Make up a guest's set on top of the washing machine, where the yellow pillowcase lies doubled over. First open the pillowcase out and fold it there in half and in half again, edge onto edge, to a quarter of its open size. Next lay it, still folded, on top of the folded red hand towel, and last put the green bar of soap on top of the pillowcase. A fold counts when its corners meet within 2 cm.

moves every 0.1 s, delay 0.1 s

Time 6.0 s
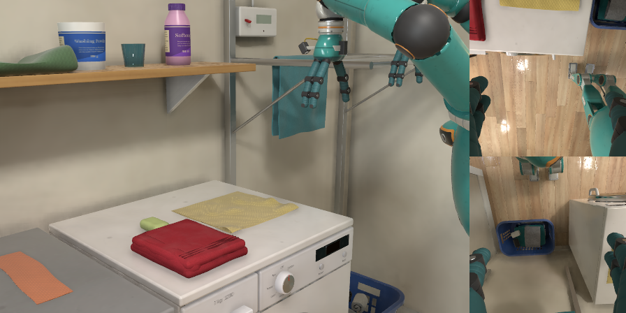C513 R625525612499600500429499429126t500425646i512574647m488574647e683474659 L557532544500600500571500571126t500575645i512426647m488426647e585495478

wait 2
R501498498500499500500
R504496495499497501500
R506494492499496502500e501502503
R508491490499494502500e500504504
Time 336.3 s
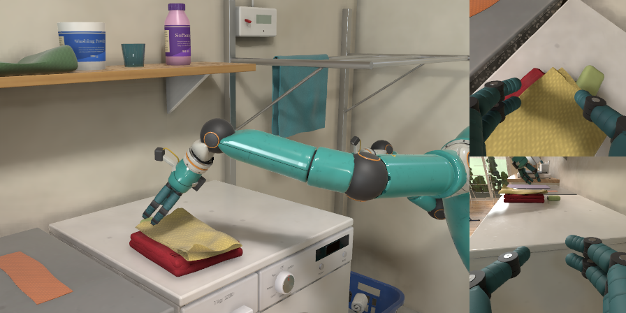C513 R574598620418518446444492583039t500472645i512528646m488528647e677637658 L456588522440575529523482596060t500539646i512463647m488462646e563559487

L486500513e494465526
L486498513500500501500e494466532
L490497509e496478525
L496501505
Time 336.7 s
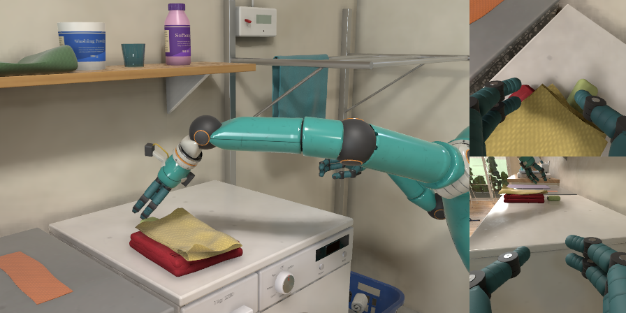C513 R574597620418518446444492583039t500472645i512528646m488528647e677637658 L451589526440575528523482596060t500539646i512463647m488462646e561546499

L498500501
hold
hold
L504494508
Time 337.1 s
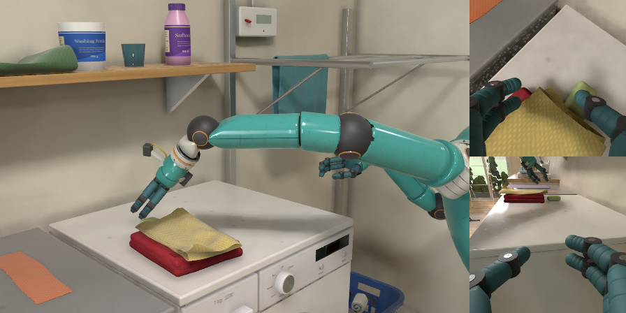C513 R574597620418518446444492583039t500472645i512528646m488528647e677637658 L451589527439574528523482596060t500539646i512463647m488462646e560546500

L507489517
L509489523
L509492524
L510494525
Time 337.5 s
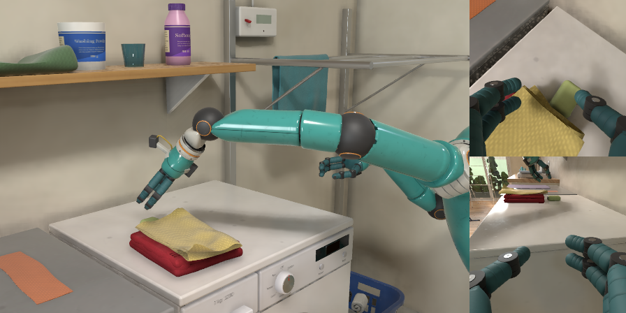C513 R574597620418518446444492583039t500472645i512528646m488528647e677637658 L454584536439574529523482596060t500539646i512463647m488462646e562545498

L511497525
L511498525
L509498523
L506498515
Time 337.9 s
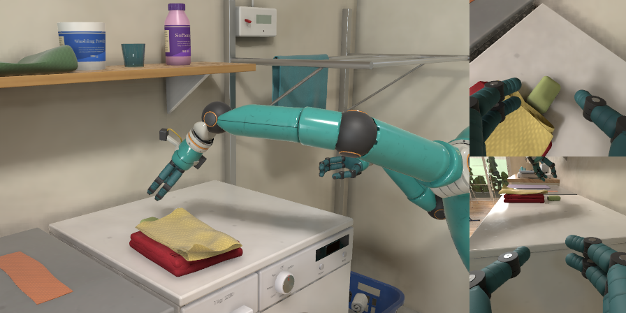C513 R574597620418518446444492583039t500472645i512528646m488528647e677637658 L459583546439574529523482596060t500539646i512463647m488462646e562543499

hold
hold
hold
L495504487
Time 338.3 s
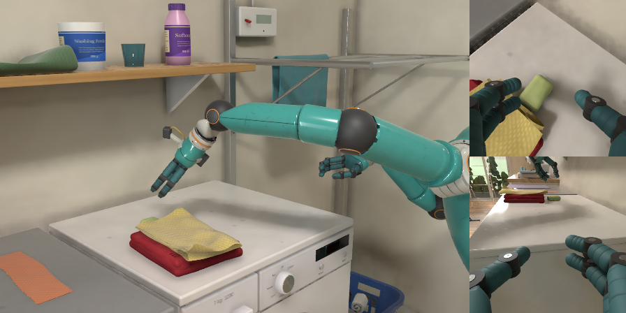C513 R574597620418518446444492583039t500472645i512528646m488528647e677637658 L459583548439574529523482596060t500539646i512463647m488462646e562543499

L490507473
L488510468
L488510471
L490511476
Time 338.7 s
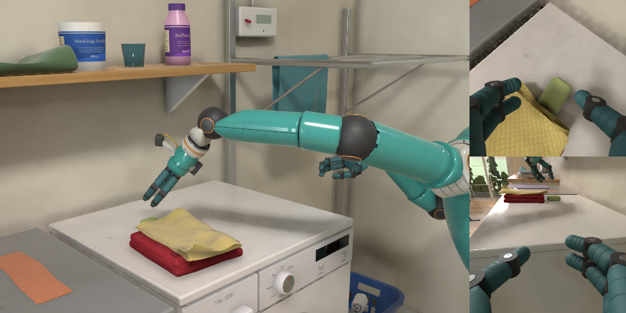C513 R574597620418518446444492583039t500472645i512528646m488528647e677637658 L455587535440574529523482596060t500539646i512463647m488462646e562546497

L491513480
L493515485
L495514490
L497511495
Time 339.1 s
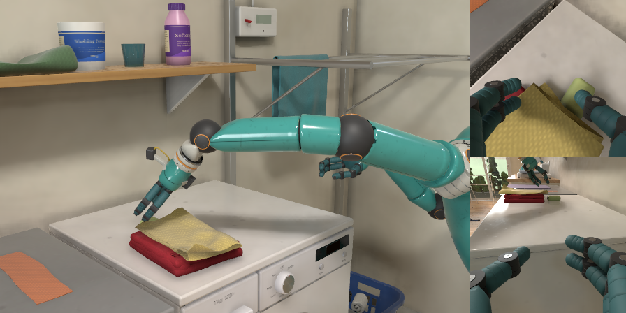C513 R574597620418518446444492583039t500472645i512528646m488528647e677637658 L452593528440574529523482596060t500539646i512463647m488462646e561546499

L498509498
L499507500
L500507500
hold
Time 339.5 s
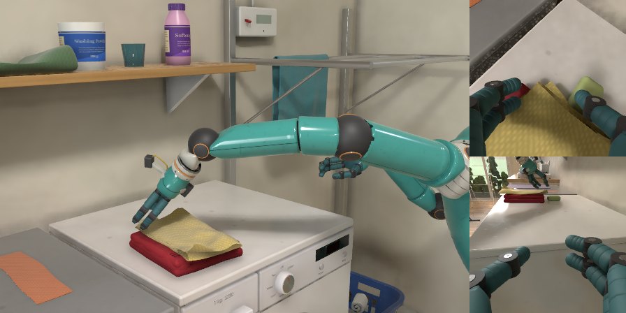C513 R574597620418518446444492583039t500472645i512528646m488528647e677637658 L451596528440574528523482596060t500539646i512463647m488462646e560546500

hold
hold
L500500501
L499500502
L498500503
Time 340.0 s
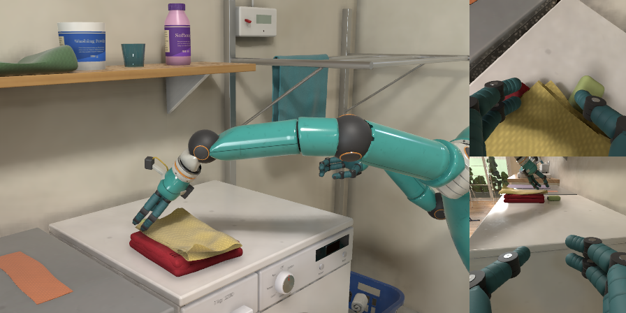C513 R574597620418518446444492583039t500472645i512528646m488528647e677637658 L451597528440574528523482596060t500539646i512463647m488462646e560546500

L498500504
L499500504
L499500503
hold
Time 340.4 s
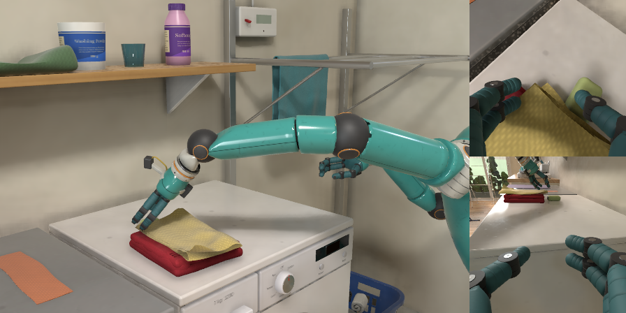C513 R574597620418518446444492583039t500472645i512528646m488528647e677637658 L450597530440575528523482596060t500539646i512463647m488462646e559546503

hold
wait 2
L500501500
L500502500
L500502500
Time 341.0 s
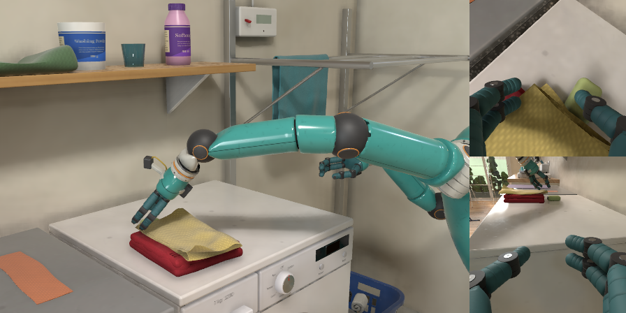C513 R574597620418518446444492583039t500472645i512528646m488528647e677637658 L450597530440575528523482596060t500539646i512463647m488462646e559546503

hold
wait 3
L499500501
L499500502m500500501
L498500502
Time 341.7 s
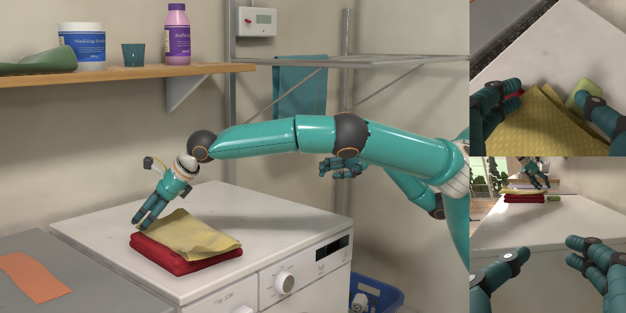C513 R574597620418518446444492583039t500472645i512528646m488528647e677637658 L450597530440575528523482596060t500539646i512463647m488462646e559546503

L498500503
hold
L499501502
hold
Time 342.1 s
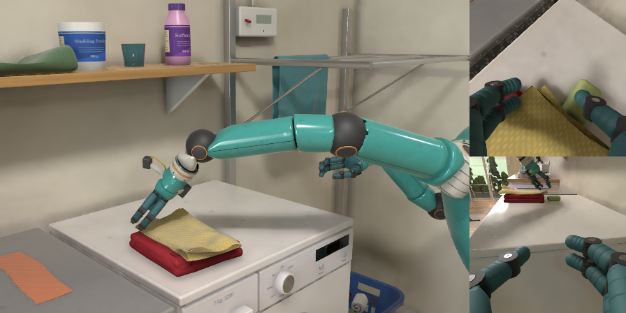C513 R574597620418518446444492583039t500472645i512528646m488528647e677637658 L449597531440575528523482596060t500539646i512463647m488461647e559546505

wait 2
Lm500501499
L500501500
L500502500
L499502500m500501500
L499501501
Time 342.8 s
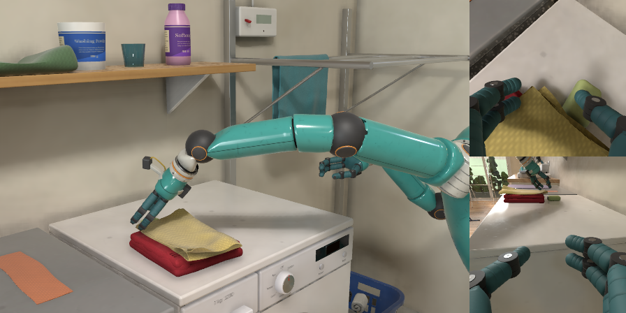C513 R574597620418518446444492583039t500472645i512528646m488528647e677637658 L449598531440575528523482596060t500539646i512463647m488462646e558546505

L499501502
L499501503
L499501503
L499501503
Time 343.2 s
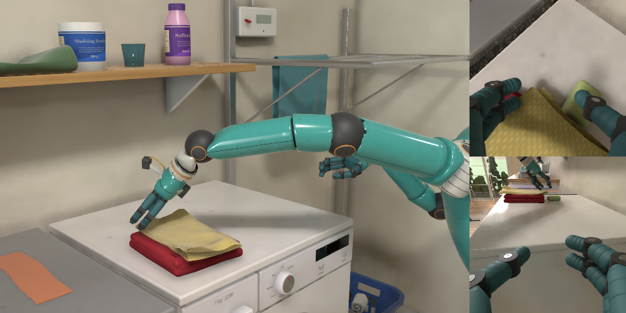C513 R574597620418518446444492583039t500472645i512528646m488528647e677637658 L449598532440575528523482596060t500539646i512463647m488462646e558546507

hold
L499501501501500501500
Lm500502501
hold
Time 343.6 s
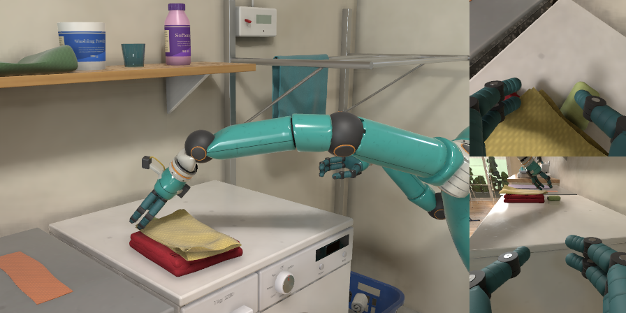C513 R574597620418518446444492583039t500472645i512528646m488528647e677637658 L449598532439574528523482596060t500539646i512463647m488462646e558546507

hold
L500501500
Lm500501500
L500501501
L499500502
L499497502
L499494500
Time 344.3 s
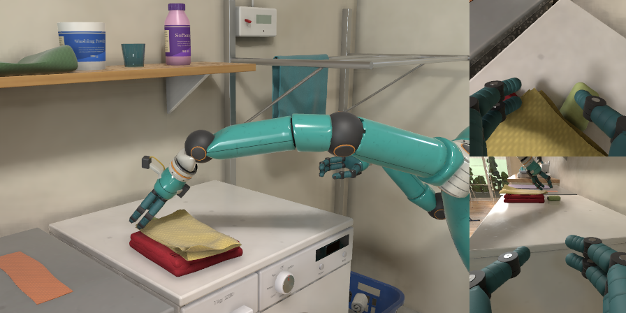C513 R574597620418518446444492583039t500472645i512528646m488528647e677637658 L448597533439574528523482596060t500539646i512463647m488462647e558546507

L499490499
L500488498m500499500
L501486495
L501484492
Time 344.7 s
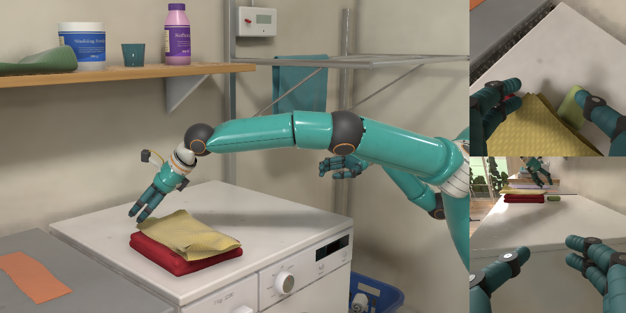C513 R574597620418518446444492583039t500472645i512528646m488528647e677637658 L448592532439574528523482596060t500539646i512463647m488463647e558545507

L500489494
L500496498
hold
L500500500
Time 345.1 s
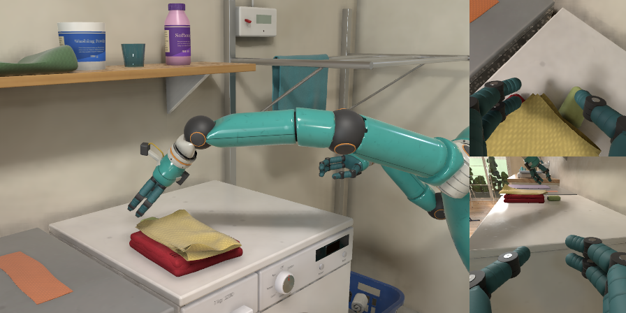C513 R574597620418518446444492583039t500472645i512528646m488528647e677637658 L448589530439574529523482596060t500539646i512463647m488462647e559544506

L500500500499501500500t500501500i500498500m500498500
L502496508496505500500
L503492516492510501500t500502500i500497500m500497500
L504492519490512502500
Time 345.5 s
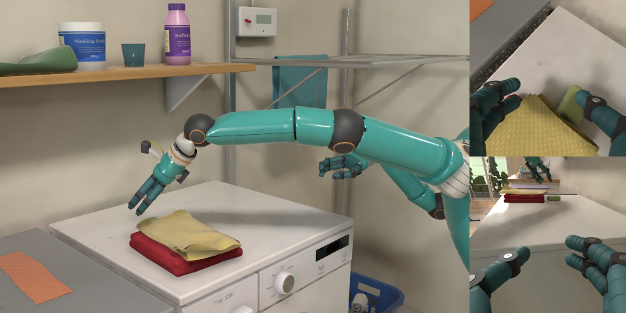C513 R574597620418518446444492583039t500472645i512528646m488528647e677637658 L449588533441575529530488595062t500540646i512461647m488460647e558543509

L504495519490513501500
L503498518490513501500
L503501519490513501500
L503504520490513500500
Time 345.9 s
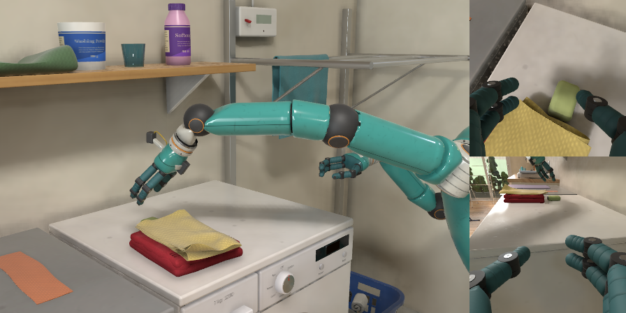C513 R574597620418518446444492583039t500472645i512528646m488528647e677637658 L451587542445579528548503588065t500541646i512460647m488459647e557542515

L502507519490513500500
L502509518490513501500
L502509517491512501500
L501505511494508500500
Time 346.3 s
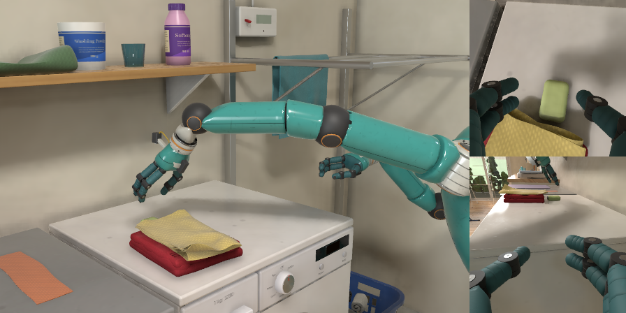C513 R574597620418518446444492583039t500472645i512528646m488528647e677637658 L452590550450583526564515575065t500541646i512460647m488459647e555545523

L500502504
hold
hold
L496513502
